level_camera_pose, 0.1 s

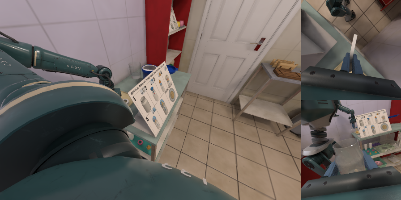R 371 428 -129, -80 10 60, 60 -1 80, 64. L -208 417 385, 2 99 -14, -100 1 -6, 9. Base. Head 50 42. Camera 538, 0 67 74, 100 0 0
R593607218420510560560499580064 L448604346502599486400501494009 B500500500 E500500

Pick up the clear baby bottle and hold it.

R593607218420510559560499580054 L448604346502599486400501494006 B477534445
